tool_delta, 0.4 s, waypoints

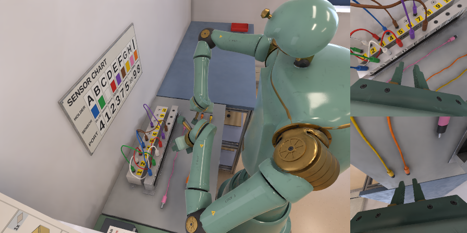R 110 779 794, 14 81 57, -97 0 24, 21. L -22 731 524, -47 83 31, 82 27 51, 26. Base. Camera 836, -3 72 70, 100 5 0

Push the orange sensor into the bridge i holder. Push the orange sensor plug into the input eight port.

R500500500 L491497497497493506496
